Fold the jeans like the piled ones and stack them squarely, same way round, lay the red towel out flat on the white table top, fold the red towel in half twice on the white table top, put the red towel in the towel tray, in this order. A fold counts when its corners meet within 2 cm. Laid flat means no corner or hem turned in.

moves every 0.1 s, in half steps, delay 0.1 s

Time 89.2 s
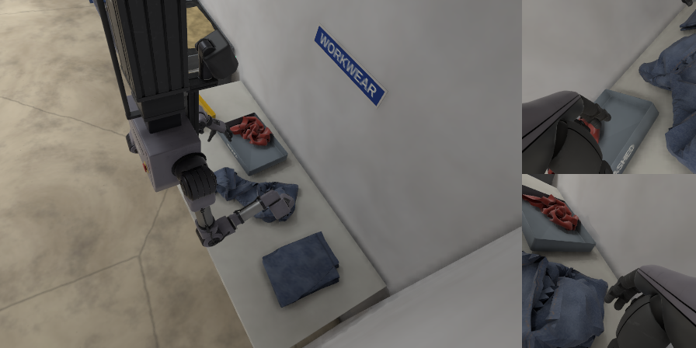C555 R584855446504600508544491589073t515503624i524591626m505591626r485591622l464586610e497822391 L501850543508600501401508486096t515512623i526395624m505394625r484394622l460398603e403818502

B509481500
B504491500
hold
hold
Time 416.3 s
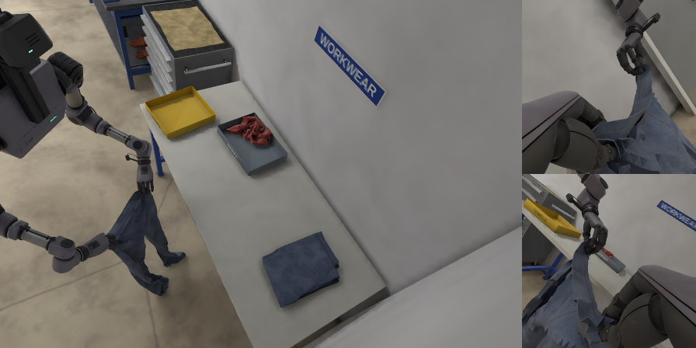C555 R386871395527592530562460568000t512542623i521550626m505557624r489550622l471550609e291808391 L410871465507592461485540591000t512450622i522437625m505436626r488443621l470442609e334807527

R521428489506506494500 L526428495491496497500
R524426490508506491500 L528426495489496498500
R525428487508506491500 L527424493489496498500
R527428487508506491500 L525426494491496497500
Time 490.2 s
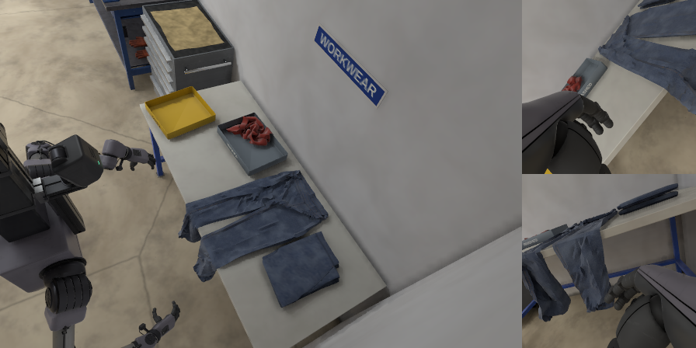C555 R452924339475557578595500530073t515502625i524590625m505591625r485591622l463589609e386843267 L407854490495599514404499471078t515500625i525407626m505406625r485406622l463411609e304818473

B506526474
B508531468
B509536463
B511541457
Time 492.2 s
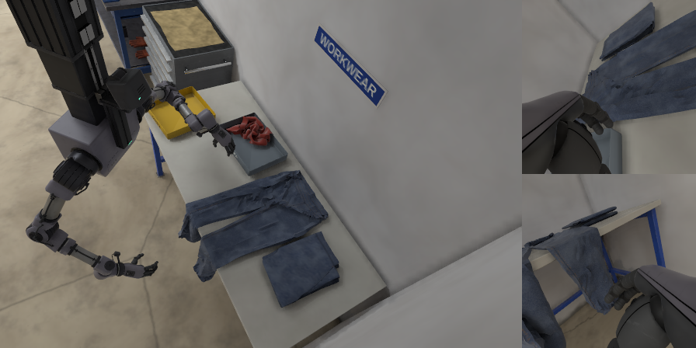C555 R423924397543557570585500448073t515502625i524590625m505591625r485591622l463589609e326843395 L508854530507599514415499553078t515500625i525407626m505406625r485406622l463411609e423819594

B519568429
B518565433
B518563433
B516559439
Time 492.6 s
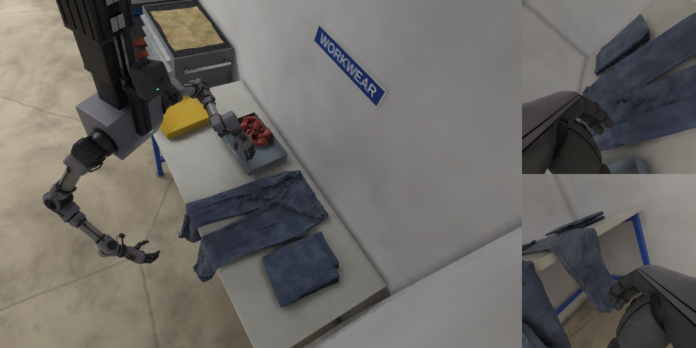C555 R425924413556557560573500431073t515502625i524590625m505591625r485591622l463589609e329843432 L535854526510599512428499569078t515500625i525407626m505406625r485406622l463411609e466818606

B515556442
B514551447
B513548450
B511544455
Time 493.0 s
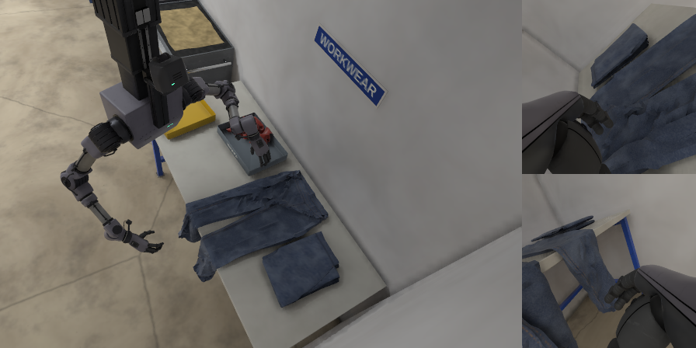C555 R428924426566557550560500420073t515502625i524590625m505591625r485591622l463589609e338843460 L555854518511599510440499580078t515500625i525407626m505406625r485406622l463411609e502818609

B509539460
B508533466
B506526472
B505521478
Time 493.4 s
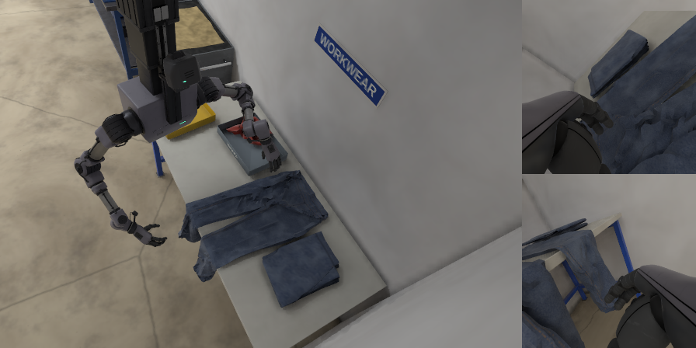C555 R432924434571557541550500414073t515502625i524590625m505591625r485591622l463589609e348843482 L570854511513599508451499587078t515500625i525407626m505406625r485406622l463411609e531818607

B504516484
B502509490
hold
hold
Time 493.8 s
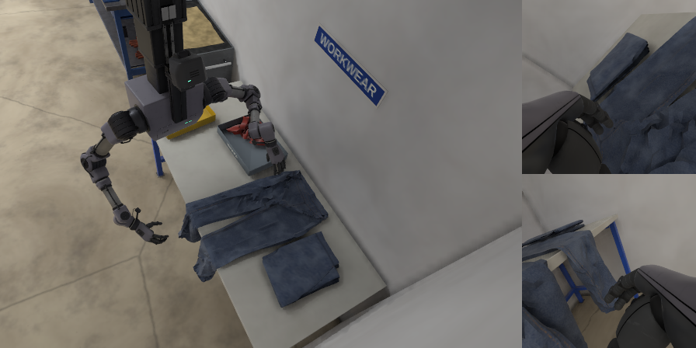C555 R434924436573557539547500412073t515502625i524590625m505591625r485591622l463589609e350843487 L574854508513599508453499589078t515500625i525407626m505406625r485406622l463411609e538818606

hold
hold
hold
hold
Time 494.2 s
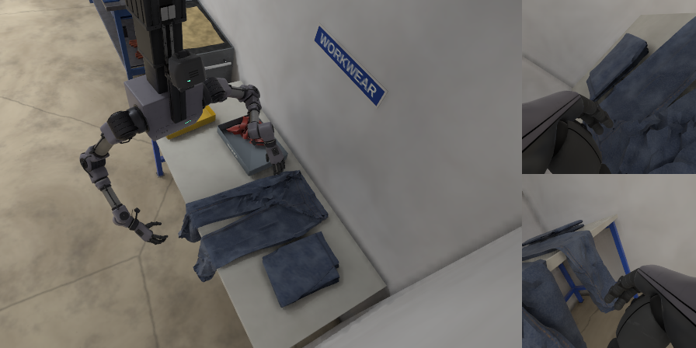C555 R433924436572557539548500412073t515502625i524590625m505591625r485591622l463589609e350843487 L573854508513599508453499588078t515500625i525407626m505406625r485406622l463411609e537818606

hold
R503512500501500498500 L526516509506500502500
R504524501504500495500 L552532519509498505500
R508530499503500493500 L564538523511498506500
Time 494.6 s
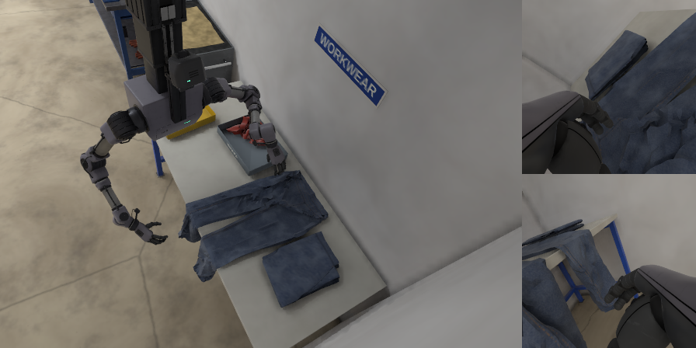C555 R433926436573556539548500412073t515502625i524590625m505591625r485591622l463589609e351844487 L576856510512599510453496588078t515500625i525407626m505406625r485406622l463411609e538818605

R507530501502500494500 L562538525511498506500
R510524503502500494500 L557544525511498506500
R513518506504500495500 L553546527509498505500
R516514508504500495500 L550550530509498505500
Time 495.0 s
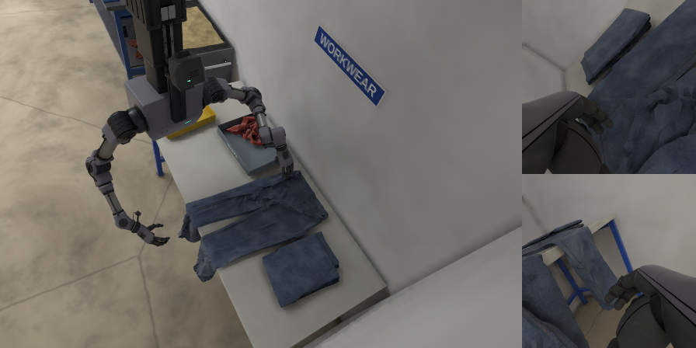C555 R435931437576551541548500412073t515502625i524590625m505591625r485591622l463589609e356847484 L588865515507598518452487587078t515500625i525407626m505406625r485406622l463411609e540819602

R518514510502500494500 L550550533510498503500
R517514511502500494500 L549550532510498503500
R515512510504500495500 L544546528507498503500
R509508505 L529530518
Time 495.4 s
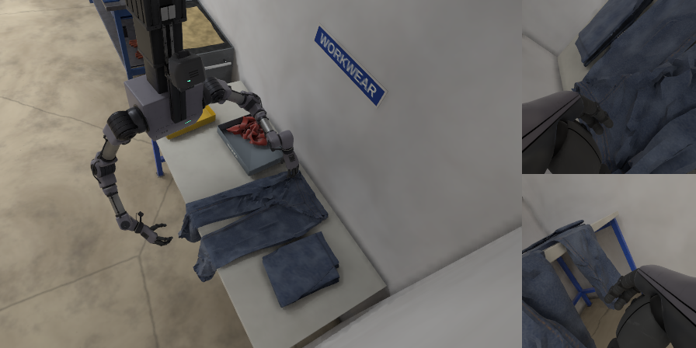C555 R439934439578547541547500412073t515502625i524590625m505591625r485591622l463589609e361850484 L599875522503597525452480585078t515500625i525407626m505406625r485406622l463411609e539825598

hold
hold
hold
hold
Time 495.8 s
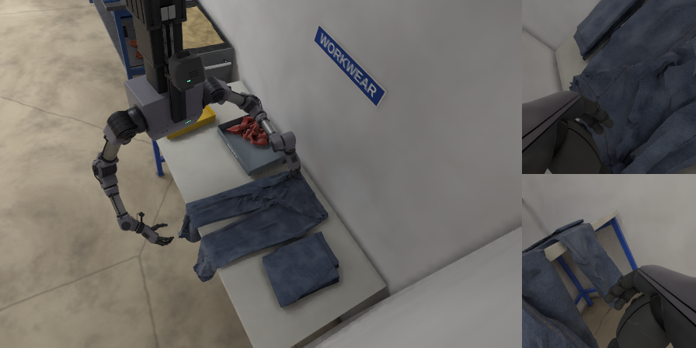C555 R440934439578547542547500412073t515502625i524590625m505591625r485591622l463589609e363851483 L601878523503597526452479585078t515500625i525407626m505406625r485406622l463411609e538826596

hold
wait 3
R515508510 L494512498496502499500t500497500i500503500m500503500r500503500l500501500
R532516521 L489526494488502498500t500496500i500504500m500505500r500505500
R541522528 L486534491484502497500t500496500i500504500m500505500
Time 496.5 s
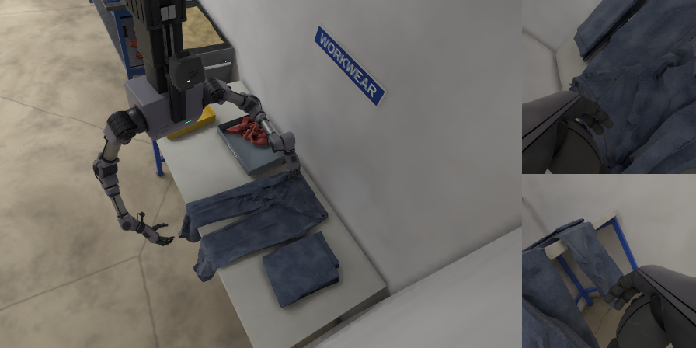C555 R443936441578547542547500412073t515502625i524590625m505591625r485591622l463589609e366852484 L600880522503597522452482586073t515497625i524410626m505409625r485409622l464415610e537827597

R541522528 L486534491483502496500t500499500i500501500m500501500r500503500
R541522526 L486536491484502497500t500491500i500505500m500502500
R539520524 L491536492487502497500t500499500i500501500
R539518524 L497536495t500497500i500502500
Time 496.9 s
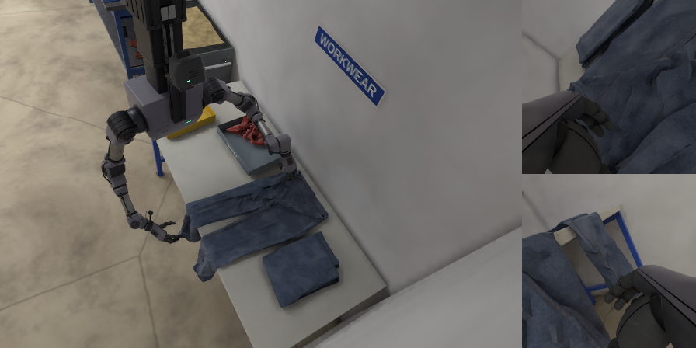C555 R450940446578547542547500412073t515502625i524590625m505591625r485591622l463589609e372854486 L598887521505599512453492588064t515492625i524414626m505412625r486412622l464416610e533829599

R541518523 L497540497497500500500t500503500i500499500l499496499
R542518521 L498542499i500499500
R539516522 L502538501l499497499
R524510515 L502524501
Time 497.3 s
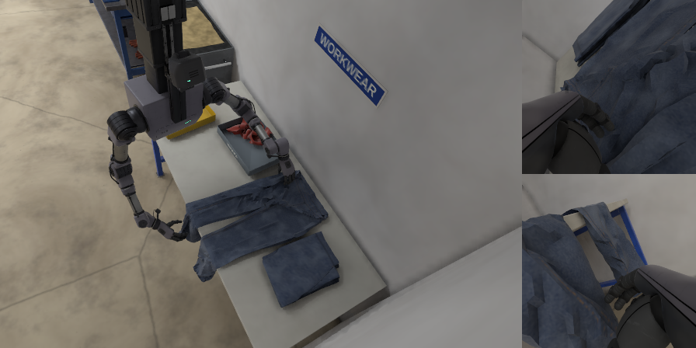C555 R459944451578547542547500412073t515502625i524590625m505591625r485591622l463589609e380856488 L597895520506599510453494588066t515494625i524413626m505412625r486412622l463412609e529834596

R508504506
hold
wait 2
R502502501 L500502500
R502502501 L498504499
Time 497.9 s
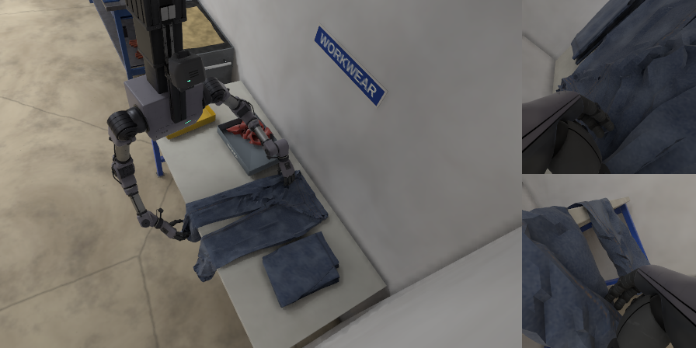C555 R461945452578547542547500412073t515502625i524590625m505591625r485591622l463589609e383857488 L597897520506599510453494588066t515494625i524413626m505412625r486412622l463412609e528836594

R504502501 L498506499
R506502502 L500508500
R507502503 L500508500
R506502502 L500508500
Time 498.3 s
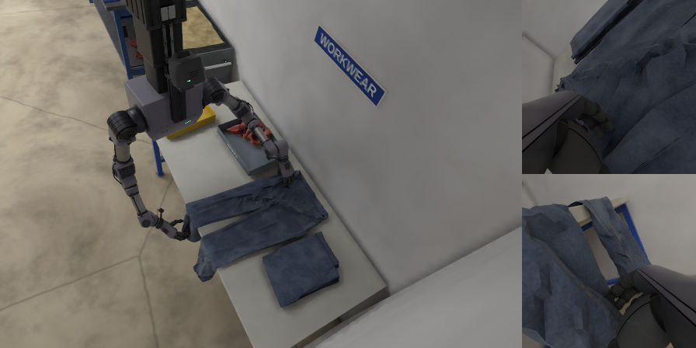C555 R462945452578547542547500412073t515502625i524590625m505591625r485591622l463589609e384857488 L597898520506599510453494588066t515494625i524413626m505412625r486412622l463412609e527837593

R506502502 L500508500
R505502504 L500508500
R505502504
L500502500
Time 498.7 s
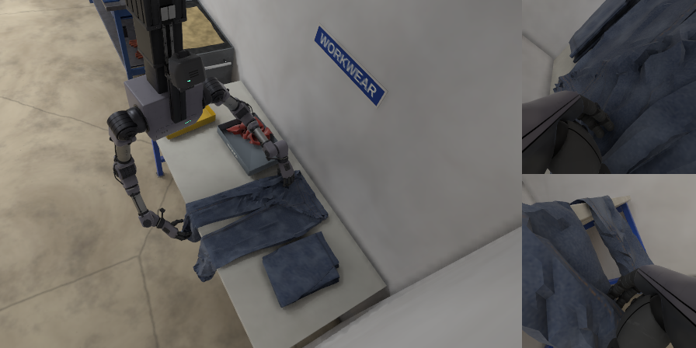C555 R463946453578547542547500412073t515502625i524590625m505591625r485591622l463589609e385857488 L597900520506599510453494588066t515494625i524413626m505412625r486412622l463412609e526838593

hold
hold
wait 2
Ri500498500m500498500r500499500l500499500 Li500501500m500501500r500501500l500502500
Rt500504500i500495500m500495500r500495500l501496500 Lt500496500i500504500m500505500r500505500l501505500
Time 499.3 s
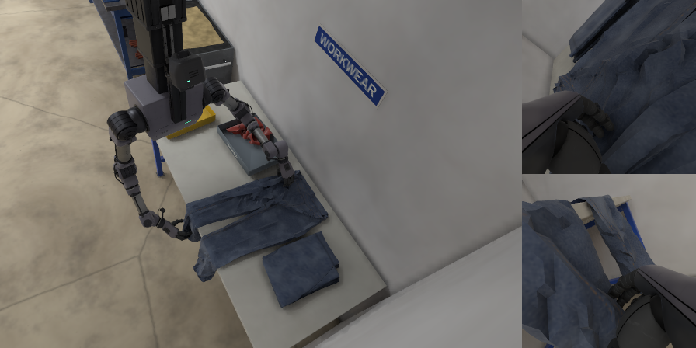C555 R464946453578547542547500412073t515502625i524590625m505590625r485591622l463588609e385857488 L597900520506599510453494588066t515494625i524413626m505413625r486412622l463413609e526838592

Ri499495500m500495500l501496500 Ll501505500
Rt500504500i499495500m500495500r500495500l500499499 Li500504500m500505500r500505500l501505500
Rt500504500i500495500m500495500r500495500l500501499 Lt500497500i500505500m500505500r500505500l501505500
Rt500504500i500495500m500495500r500495500l499502498 Lt500496500m500505500r500505500l501505500
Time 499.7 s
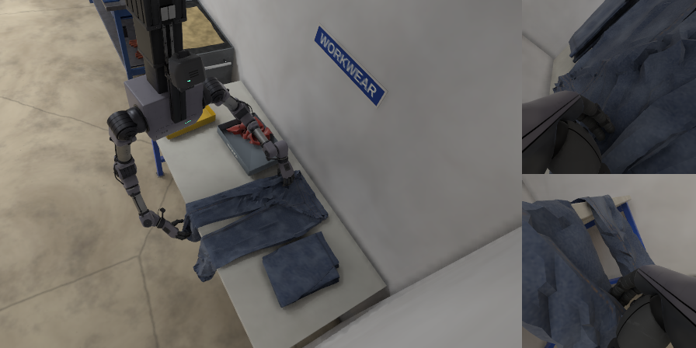C555 R464946453578547542547500412063t515506625i524584625m505585625r486585622l465581611e385857488 L597900520506599510453494588058t515491625i524417626m505418625r486418622l465419609e526838592

Rt500504500i500495500m500495500r500495500 Li500505500m500505500r500505500l501505500
Rt500504500i500495500m500495500r500495500 Lt500496500i500505500m500505500r500505500l501505500
Rt500504500i500495500m500495500r500495500l500499499 Lt500496500i500505500m500505500r500505500l501505500
Rt500504500i500495500m500495500r500495500l501495500 Lt500496500i499505500m500505500r500505500l501505500
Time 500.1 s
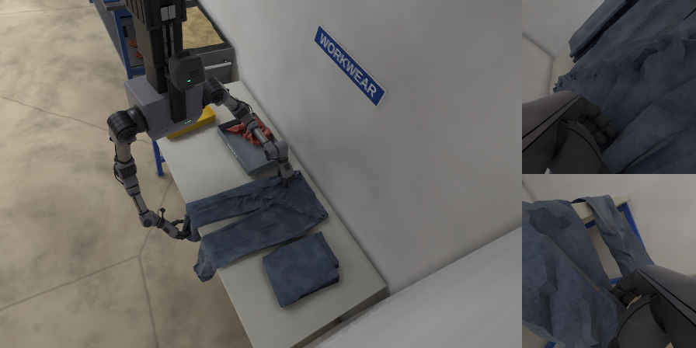C555 R464946453578547542547500412051t515512625i523577625m505577625r486578622l465582609e385857488 L597900520506599510453494588045t515486625i523424626m505425625r487425622l466426609e526838592

Rt500504500i500495500m500495500r500495500l501494500 Lt500495500i499505500m500505500r500505500l501505500
Rt500505500i500495500m500495500r500495500l501494500 Lt500495500i499506500m500505500r500505500l501505500
Rt500505500i500495500m500495500r500495500l501495500 Lt500495500i499506500m500505500r500505500l501505500
Rt500505500i500495500m500495500r500495500l501495500 Lt500495500i499506500m500505500r500505500l501505500
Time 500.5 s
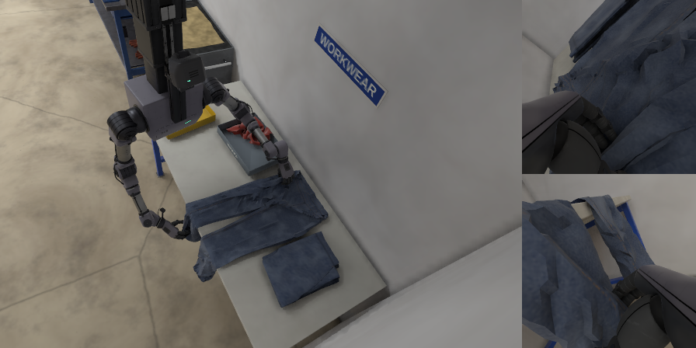C555 R464946453578547542547500412041t515516625i523572625m505572625r487573622l466576609e385857488 L597900520506599510453494588035t515481625i523430626m505431625r487430622l467432609e526838592

Rt500505500i500495500m500495500r500495500l501495500 Lt500494500i499506500m500505500r500505500l501505500
Rt500505500i500495500m500495500r500495500l501495500 Lt500494500i499506500m500505500r500505500l501505500
Rt500505500i500495500m500495500r500495500l501495500 Lt500494500i499506500m500506500r500505500l501505500
Rt500506500i500495500m500495500r500495500l501495500 Lt500494500i499506500m500506500r500505500l501505500
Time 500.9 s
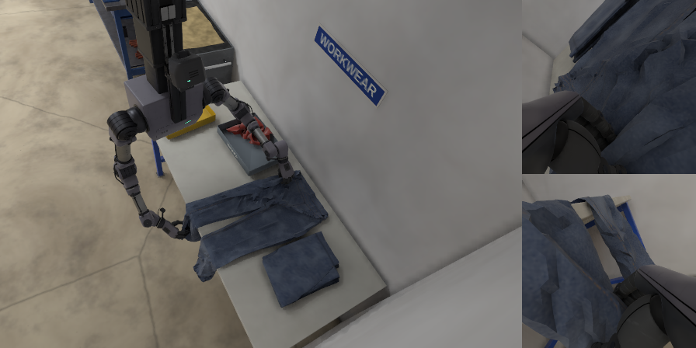C555 R464946453578547542547500412027t515523625i522565625m505565625r488566622l467569609e385857488 L597900520506599510453494588020t515474625i522439626m505438626r488437622l469439609e526838592

Rt500506500i500495500m500495500r500495500l501495500 Lt500493500i499506500m500506500r500505500l501505500
Rt500506500i500495500m500495500r500495500l501495500 Lt500493500i499507500m500506500r500506500l501505500
Rt500506500i500495500m500495500r500495500l501495500 Lt500493499i499507499m500506499r500506500l501506500
Rt500506500i499495500m500495500r500495500l501495500 Lt500493500i499508499m500506500r501506500l501506500
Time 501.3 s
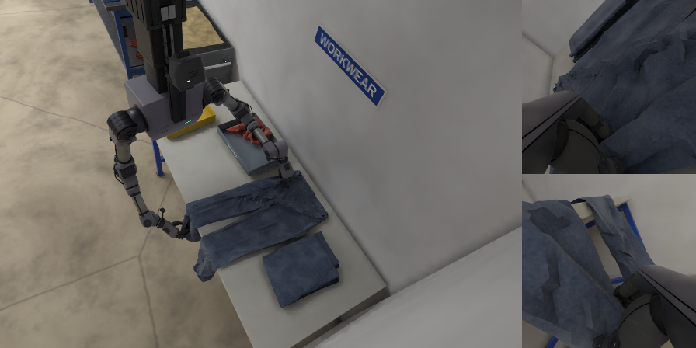C555 R463946453578547542547500412014t515530625i521558626m505558625r488559622l469562609e385857488 L597900520506599510453494588005t515467625i521446626m505446626r488444622l470445610e526838592

Rt500506500i499494500m500495500r500495500l501495500 Lt500493500i499507499m500506500r501506500l501506500
Rt500506500i499494500m500495500r500495500l501495500 Lt500492499m500506499r501506500
Rt500506500i499494500m500495500r500495500l501495500 Lt501486496i499508498r500505499
Rt500506500i499494499m500495500r500494500l501495500 L502502501t503471489i499514494m500509495
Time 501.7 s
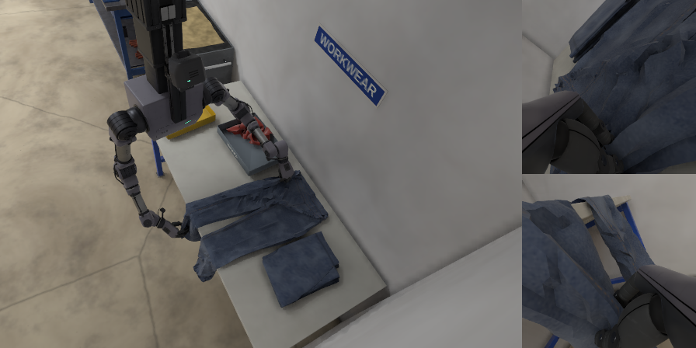C555 R464946453578547542547500412002t515536625i521553626m505553626r489554622l470557609e385857488 L597900520506599510453494588001t514466626i521450625m505449627r489451622l471451610e526838592

Rt500507499m500494499r501494500l501495500 Lt505460480i498520490m500512493
Rt500506499m500498499l501494500 Lt506459479i498521490m500513493r500501500
Rt501519493i499489496m500495497
Rt503532486i499482492m500492495
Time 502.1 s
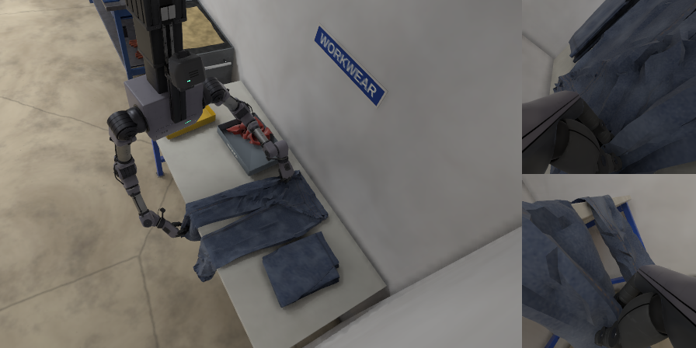C555 R464946453578547542547500412000t515536626i521551626m505551626r489548622l471550610e385857488 L597900520506599510453494588000t514464625i521451625m505449626r489453622l472451610e526838592

Rt505541479i498477489m500488494 Li498521489
Lt506459479
hold
Rm500488493
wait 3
R483486489499500502500 L500494500
R465474479496500505500 L500486500
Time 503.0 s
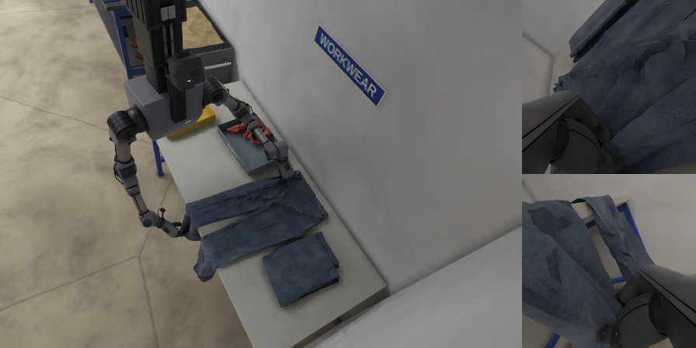C555 R464946453578547542547500412000t514538625i521551626m505551626r489547622l472549609e385857488 L597900520506599510453494588000t514463625i521450625m505449626r489453622l472451610e526838592

R456468475495500509500 L499482502
R459468474495500509500 L500480500
R463466475495500506500 L503480500
R462464474495500506500 L501480498
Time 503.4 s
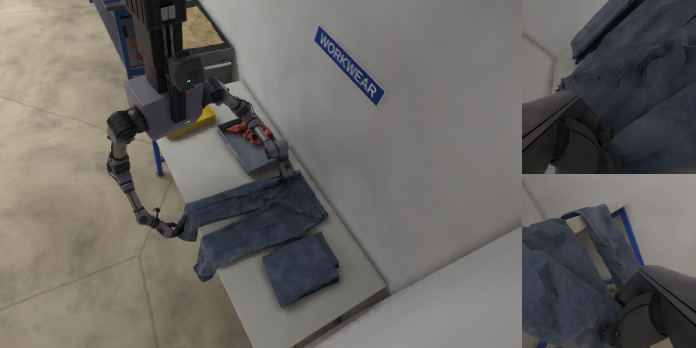C555 R455939448575552541548500412000t514538625i521551626m505551626r489547622l472549609e373854493 L597896520506599510453494588000t514463625i521450625m505449626r489453622l472451610e528835595

R462464474497500507500 L500480500
R466462478497500507500 L500478500
R474456479495500509500 L503476497500500497500
R481452479494500511500 L502474494498500496500
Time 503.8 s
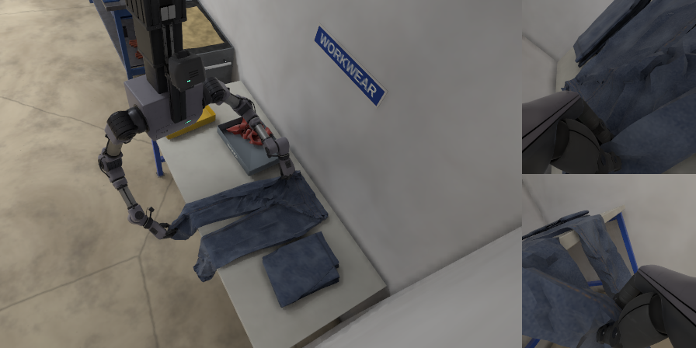C555 R447931443572558539548500412000t514538625i521551626m505551626r489547622l472549609e364850495 L597892520506599510453494588000t514463625i521450625m505449626r489453622l472451610e530832597

R484448479494500511500 L503474493498500496500
R485448480494500508500 L505474494500500497500
R485450480494500508500 L505474494500500497500
R482450480494500511500 L502476494498500496500
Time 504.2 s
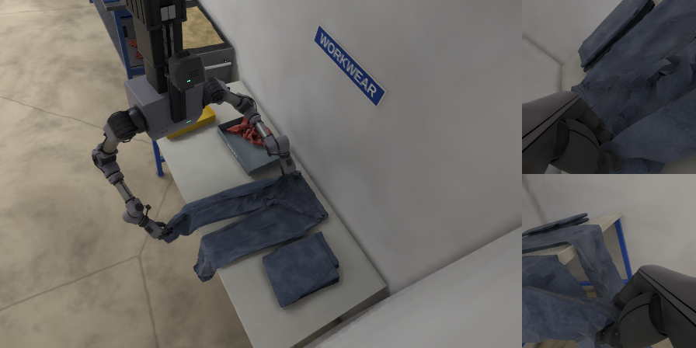C555 R443922439567564537548500412000t514538625i521551626m505551626r489547622l472549609e359847498 L598887519508599509453496588000t514463625i521450625m505449626r489453622l472451610e531831598

R482448480494502511500 L504476495498500496500
R482448480494502511500 L504476495498500496500
R484450479495500509500 L504474495501502496500
R485454480495500509500 L502476494501502496500
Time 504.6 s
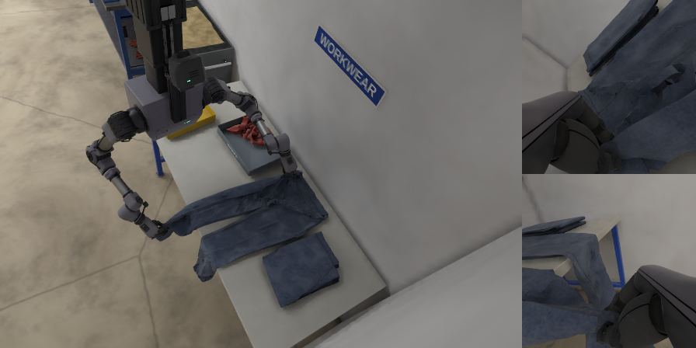C555 R439912435562571534547500412000t514538625i521551626m505551626r489547622l472549609e353843499 L599882517511599508453498588000t514463625i521450625m505449626r489453622l472451610e533828600

R490470487 L502484494500500497500
L501494498
hold
hold
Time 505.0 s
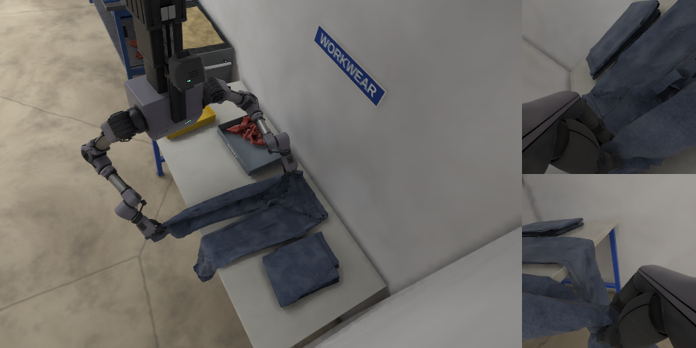C555 R437905432559574532547500412000t514538625i521551626m505552626r489547622l472549609e349841498 L599879516513599508453499588000t514463625i521450625m505449626r489453622l472451610e534827600

hold
hold
hold
hold
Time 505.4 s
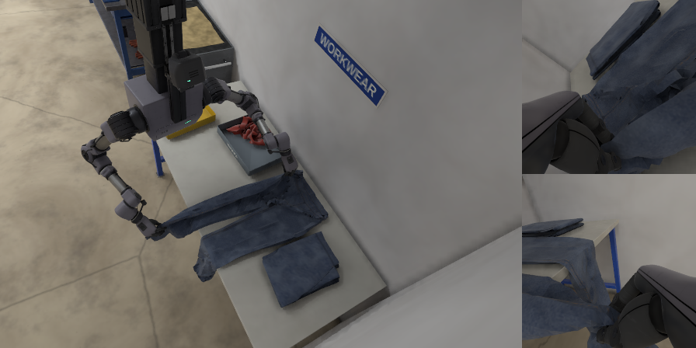C555 R437905432559574532547500412000t514538625i521551626m505552626r489547622l472549609e349841498 L599879516513599508453499589000t514463625i521450625m505449626r489453622l472451610e534826600

hold
hold
hold
hold
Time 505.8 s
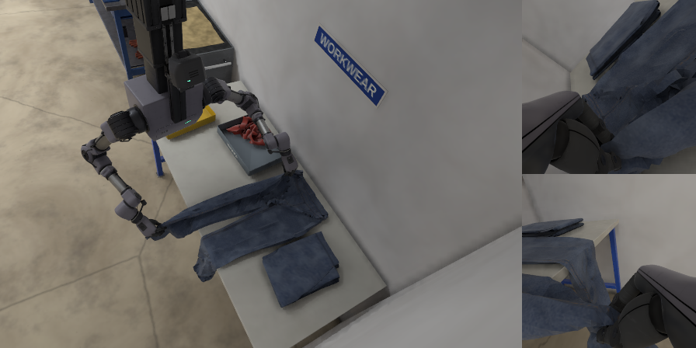C555 R437906432559574532547500412000t514538625i521551626m505552626r489547622l472549609e349841498 L599879516513599508453499588000t514463625i521450625m505449626r489453622l472451610e534826600

hold
hold
hold
hold
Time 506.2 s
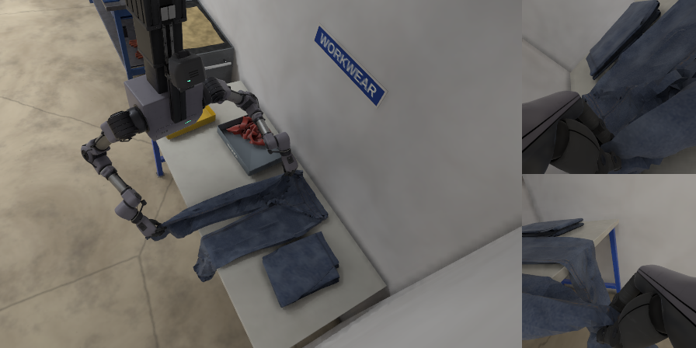C555 R437906432559574532547500412000t514538625i521551626m505552626r489547622l472549609e349841498 L599879516513599508453499588000t514463625i521450625m505449626r489453622l472451610e534826600

hold
R502478494497500503500 L503490497
R506456489494500508500 L505482494
R509448486494500511500 L506476492501500498500
R509446486495500509500 L505476491
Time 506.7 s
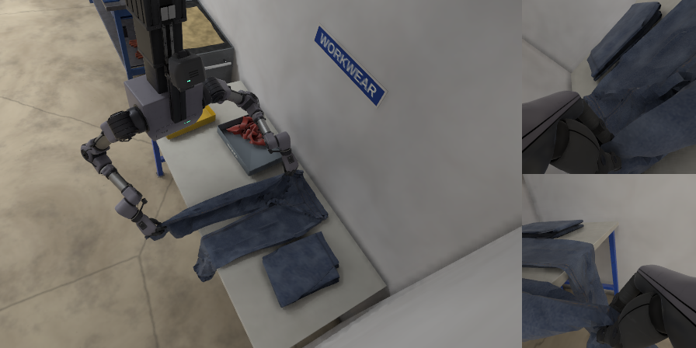C555 R438899430556578530547500412000t514538625i521551626m505552626r489547622l472549609e349841499 L599876515513599508453499588000t514463625i521450625m505449626r489453622l472451610e536825600

R507448485495500509500 L505478491501500498500
R507446485494500511500 L505478491
R510446485495500509500 L506478489500500497500
R510446485495500509500 L506478492
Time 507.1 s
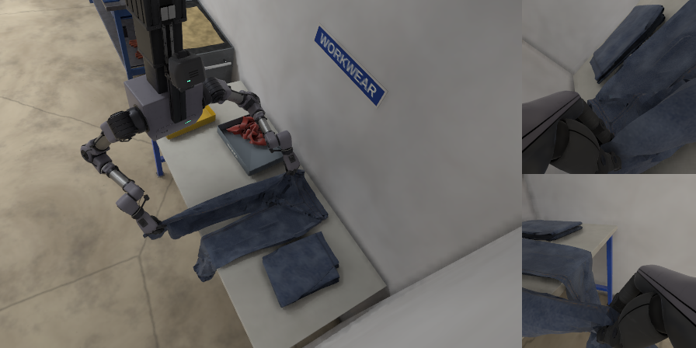C555 R439889427551582527547500412000t514538625i521551626m505552626r489547622l472549609e349841498 L600872514514599509453499588000t514463625i521450625m505449626r489453622l472451610e537825599

R507446485495498509500 L505478491501500498500
R509446486495498509500 L505476491
R510446485495500509500 L505478491501500498500
R510448485495500509500 L506478489
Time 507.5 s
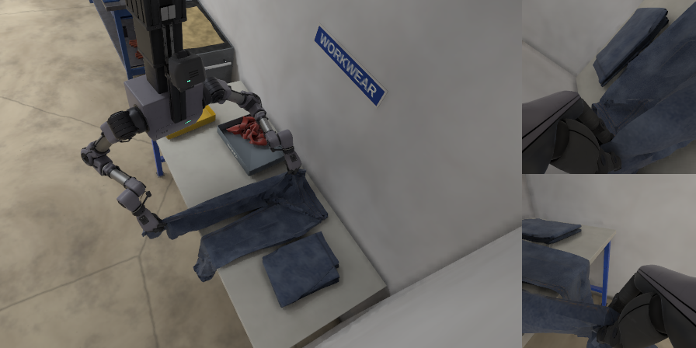C555 R440878424545586524548500412000t514538625i521551626m505551626r489547622l472549609e350842494 L601867512515598509453499588000t514463625i521450625m505449626r489453622l472451610e539824598

R514452480495500509500 L511478480501500498500
R517454473494500508500 L516480471
R519456467494500508500 L519480467
R518458468495498509500 L518480468
